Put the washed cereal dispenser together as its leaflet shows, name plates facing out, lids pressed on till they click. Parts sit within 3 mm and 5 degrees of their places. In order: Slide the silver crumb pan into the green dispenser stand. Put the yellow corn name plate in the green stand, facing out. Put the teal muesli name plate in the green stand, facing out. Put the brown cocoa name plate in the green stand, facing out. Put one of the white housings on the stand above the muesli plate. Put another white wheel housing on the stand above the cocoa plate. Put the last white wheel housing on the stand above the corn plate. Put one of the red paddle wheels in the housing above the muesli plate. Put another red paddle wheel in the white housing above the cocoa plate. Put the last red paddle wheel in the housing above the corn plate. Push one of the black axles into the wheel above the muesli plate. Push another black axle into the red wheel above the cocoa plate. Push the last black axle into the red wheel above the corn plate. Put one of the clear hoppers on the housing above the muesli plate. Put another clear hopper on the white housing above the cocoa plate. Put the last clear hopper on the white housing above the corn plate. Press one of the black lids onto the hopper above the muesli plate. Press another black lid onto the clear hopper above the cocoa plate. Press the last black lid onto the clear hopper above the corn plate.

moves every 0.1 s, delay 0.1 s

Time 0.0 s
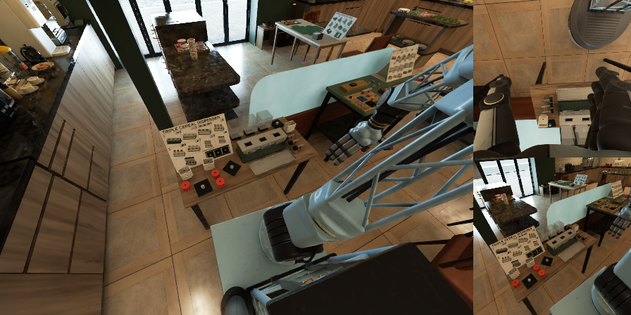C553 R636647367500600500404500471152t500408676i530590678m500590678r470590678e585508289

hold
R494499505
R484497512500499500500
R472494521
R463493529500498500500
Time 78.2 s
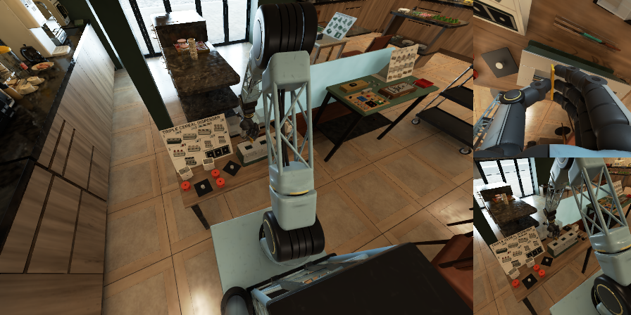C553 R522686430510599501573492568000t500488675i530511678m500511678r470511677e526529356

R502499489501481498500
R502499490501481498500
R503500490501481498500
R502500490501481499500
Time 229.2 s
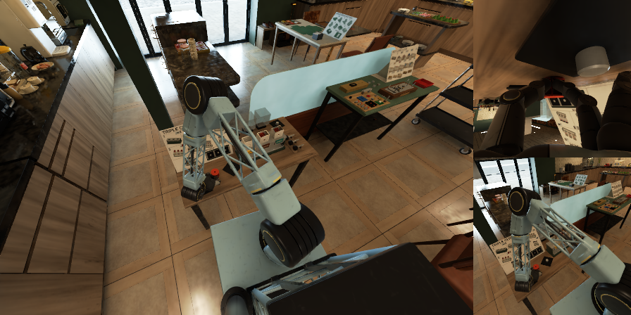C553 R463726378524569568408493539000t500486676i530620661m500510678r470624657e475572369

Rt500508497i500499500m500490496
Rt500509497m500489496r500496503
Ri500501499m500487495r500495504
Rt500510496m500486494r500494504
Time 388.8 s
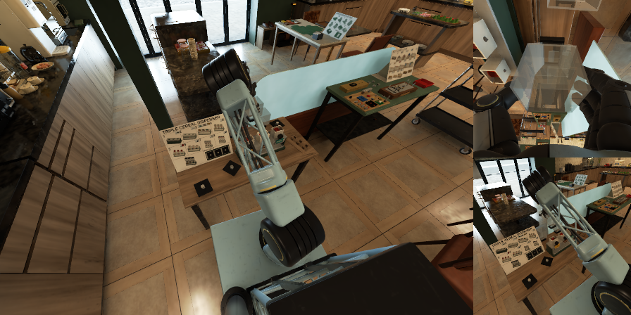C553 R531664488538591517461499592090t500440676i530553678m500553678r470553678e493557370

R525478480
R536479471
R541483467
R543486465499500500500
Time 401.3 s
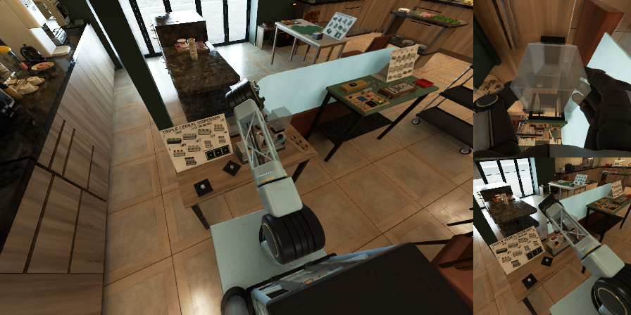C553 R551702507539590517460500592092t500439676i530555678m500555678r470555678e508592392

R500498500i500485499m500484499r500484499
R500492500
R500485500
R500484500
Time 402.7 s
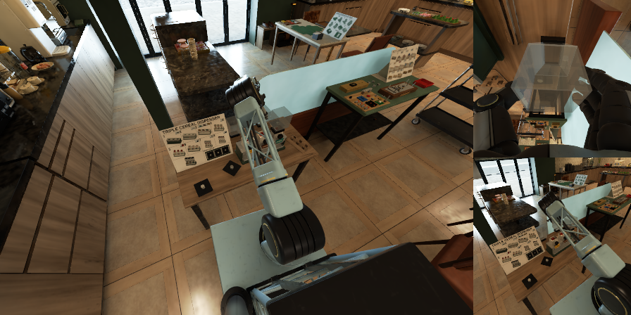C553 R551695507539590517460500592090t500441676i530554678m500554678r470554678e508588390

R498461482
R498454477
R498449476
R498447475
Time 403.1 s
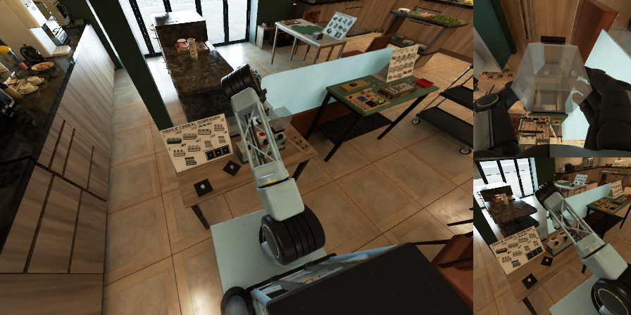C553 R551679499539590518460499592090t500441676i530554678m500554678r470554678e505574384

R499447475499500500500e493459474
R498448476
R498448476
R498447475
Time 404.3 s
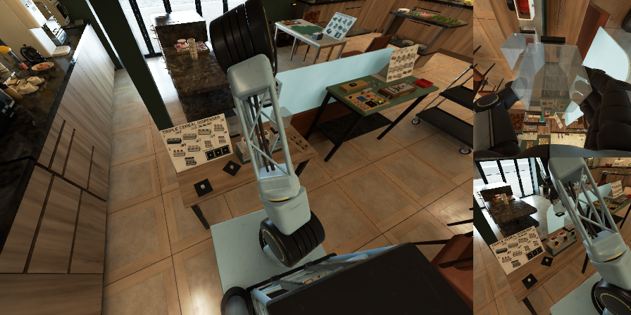C553 R549619470539590518460499592090t500441676i530554678m500554678r470554678e504529349

R498493481
R498495473
R498499461
R497505454
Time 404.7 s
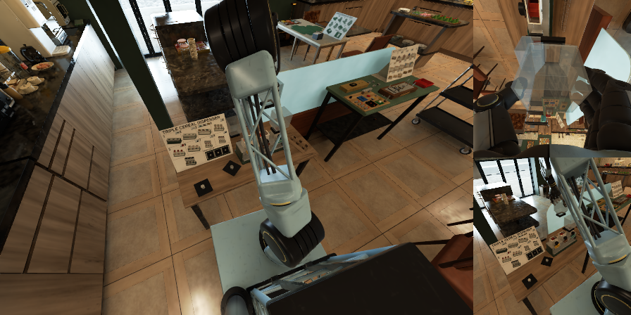C553 R548617461539591517460500592090t500441676i530554678m500554678r470554678e503523341

R496513459
R498518470
R499519483
R499516491
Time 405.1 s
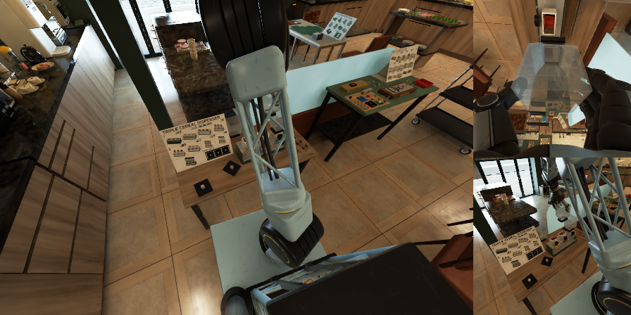C553 R547623445539590517460500592090t500441676i530554678m500554678r470554678e504516329

R499519494
R499526496500500500500
R500538496
R500545497
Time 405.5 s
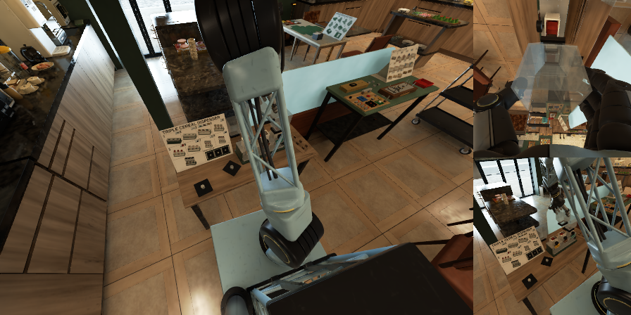C553 R547633443539590517460500592090t500441676i530554678m500554678r470554678e502517330

R500544498e487516518
R500537499
R499525499
R500514499
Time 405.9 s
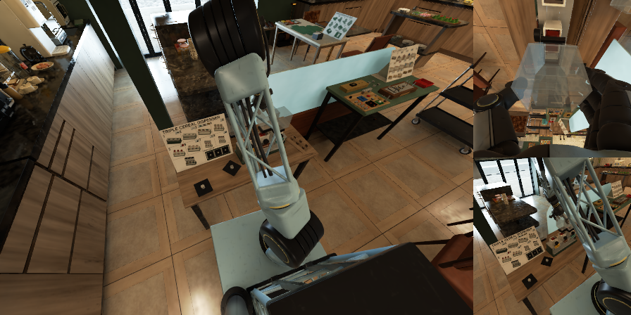C553 R547650442539590517460500592090t500441676i530554678m500554678r470554678e497523337

R500506499
hold
hold
hold
hold
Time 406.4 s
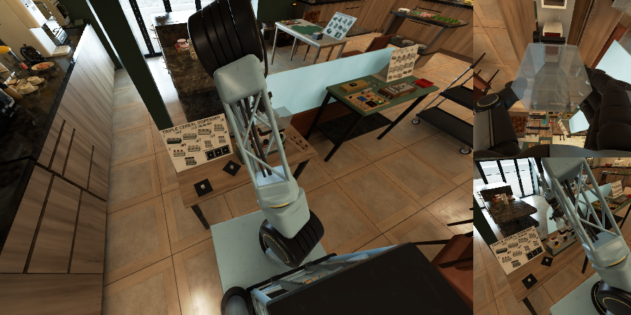C553 R547653442539590517460500592090t500441676i530554678m500554678r470554678e496525339

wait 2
R497505497501500500500
R494510495
R494511495
R497509498500500501500
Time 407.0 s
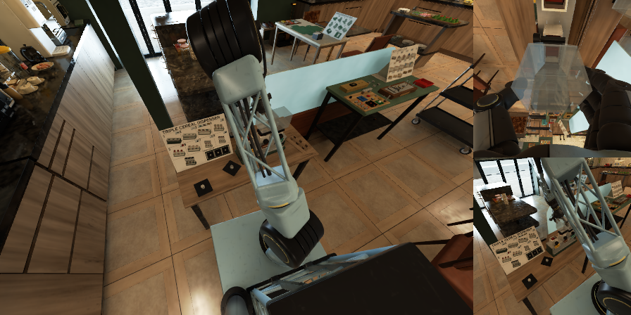C553 R545655441539590518460499592090t500441676i530554678m500554678r470554678e495525338

R500508499
R500507500
R499504500
hold
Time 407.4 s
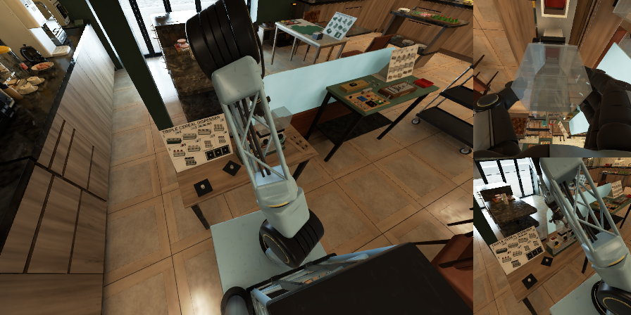C553 R545659441538591518460499592090t500441676i530554678m500554678r470554678e495526340

hold
hold
hold
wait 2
R500502499
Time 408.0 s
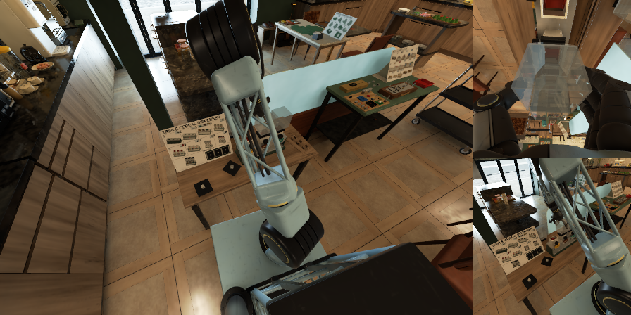C553 R545659441538591518460499592090t500441676i530554678m500554678r470554678e495526340

R500505499
R500504500
R500502500t500520498i500489499m500488499r500488499
Rt500507500i500496500m500496500r500496500
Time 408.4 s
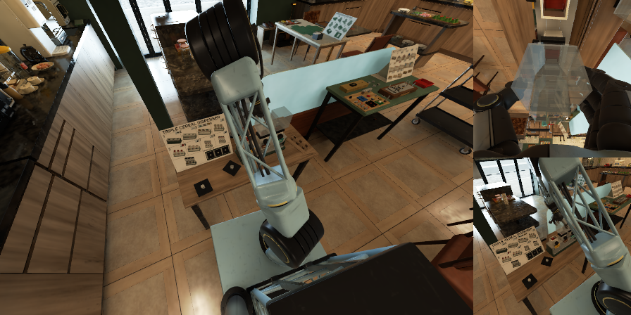C553 R545661441539591518460499592090t500441676i530554678m500554678r470554678e494527341

Rt500499500i500501500m500501500r500501500
hold
Ri500501500m500501500r500501500
Rt500499500i500501500m500501500r500501500
R501500500t500497500i500503500m500503500r500503500
Rt500493500i500508500m500508500r500508500
Rt500490500i500510500m500511500r500511500
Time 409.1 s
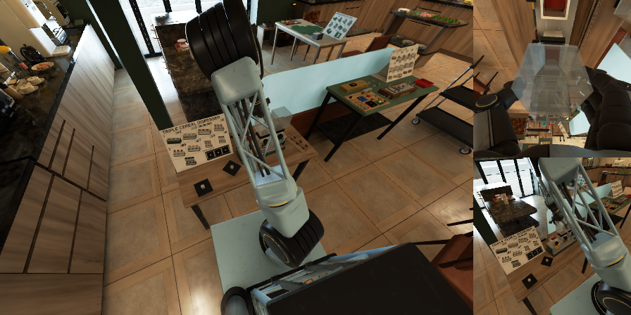C553 R545661441538591518460499592097t500438676i530558678m500558678r470558678e495527341

Ri500509500
Rt500496500
hold
hold
hold
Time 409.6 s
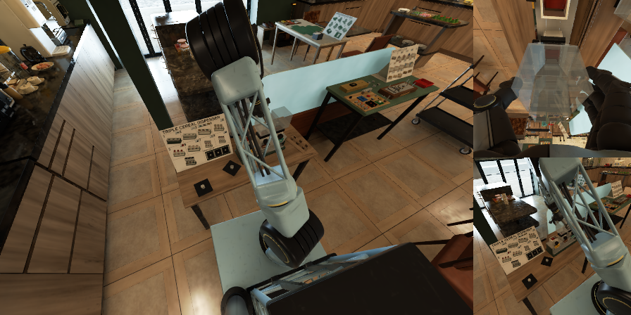C553 R545661441538591518460499592115t500430676i530568678m500568678r470568678e495527341

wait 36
R500499500
R500491500
R500482500
R500474500
R500471500
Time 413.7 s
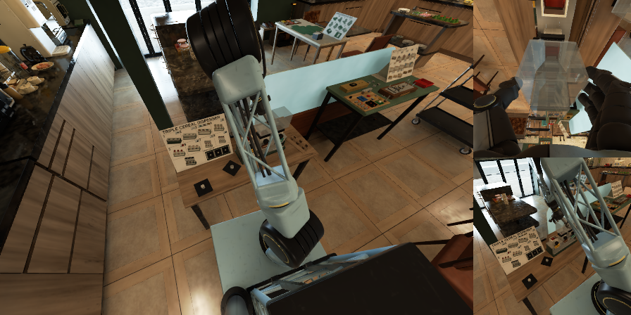C553 R545656441538591518460499592115t500430676i530568678m500568678r470568678e495525339

R500472500
R500477500
R500484501
R500490500
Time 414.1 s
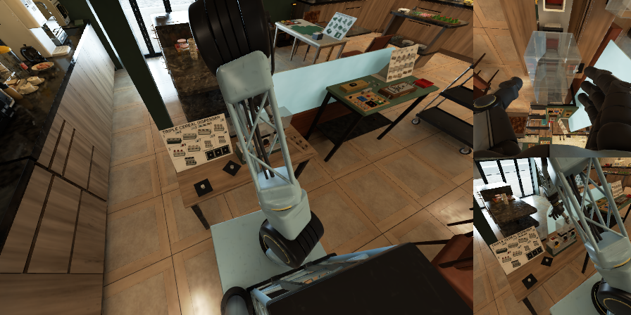C553 R545645441538591518460498592115t500430676i530568678m500568678r470568678e498521333

R501495500
hold
hold
hold
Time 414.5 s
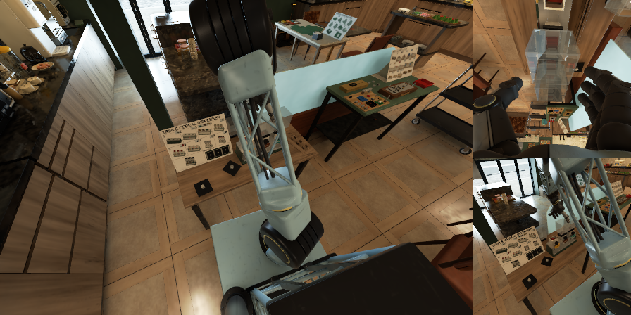C553 R545643441538591518460499592115t500430676i530568678m500568678r470568678e499520332

hold
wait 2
R492494507499500503500t500498500i500502500m500502500r500502500
R482489516497500506500t500496500i500504500m500504500r500504500
R472489527495500510500r500503500
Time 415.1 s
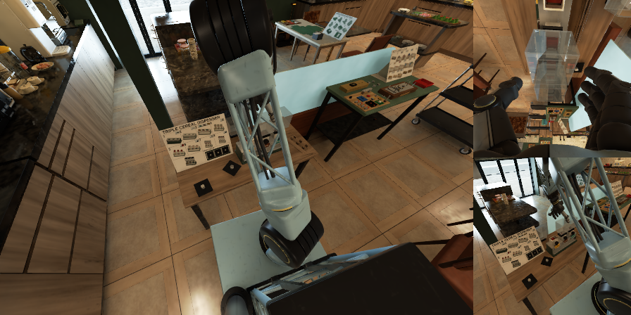C553 R544642442537591517460499592115t500430676i530568678m500568678r470568678e500520333

R466494533494501514500m500502500
R463498536494501515500t500499500e510518533
R465500534494500515500e509520534
R469502529495500513500
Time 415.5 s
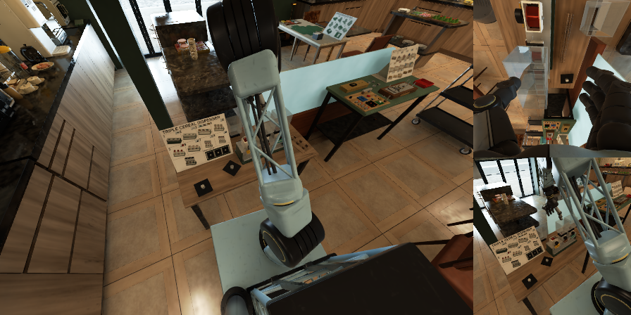C553 R530639454521597510461499592122t500427676i530571678m500571678r470571678e504524343

R477503522496500511500
R485505514497500508500
R489508510499500505500
R489516511499500505500
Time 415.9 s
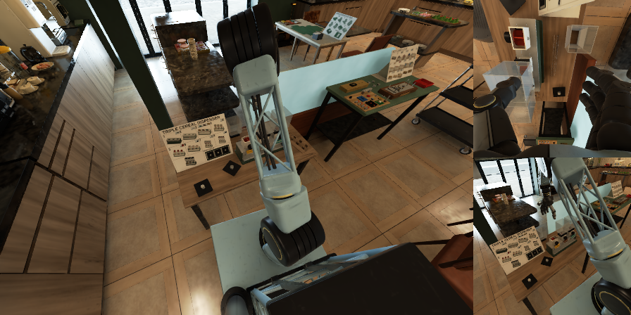C553 R519640463507600503461500592122t500426676i530572678m500571678r470571678e507532353

R486526513498500506500
R482537518497500508500
R479544520496500509500
R478546521496500509500
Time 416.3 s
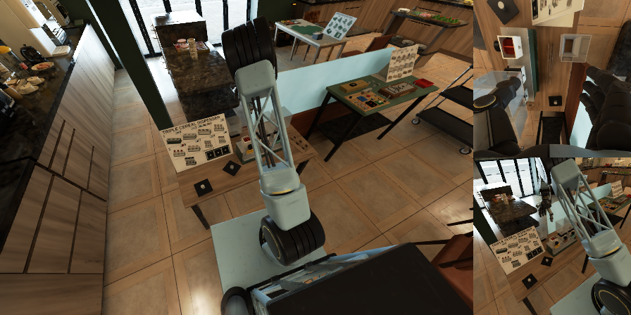C553 R513650469499600500461500592122t500426676i530572678m500571678r470571678e508539362

R478547521497500509500
R478546520497500510500e506540531
R479544520497501510500
R482539518498501508500
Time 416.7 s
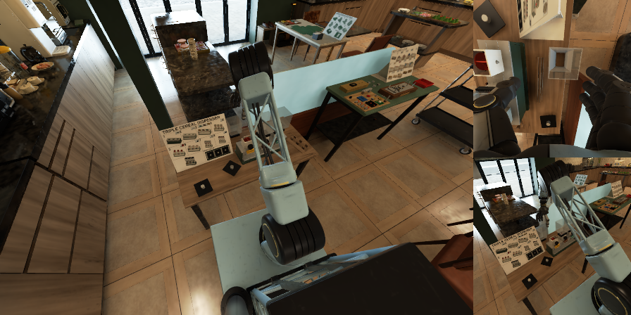C553 R503670478487599493461501592122t500426676i530572678m500571678r470571678e510556376

R487531514499500506500
R490521509500500505500
R494513505500500503500
R497506503
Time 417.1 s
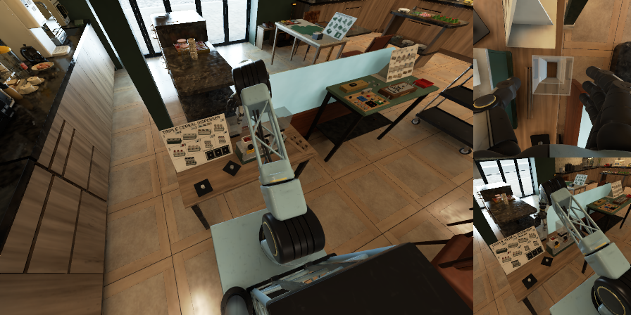C553 R497683484478597490461500592122t500426676i530572678m500571678r470571678e513570385

R499501501500500501500
hold
hold
hold
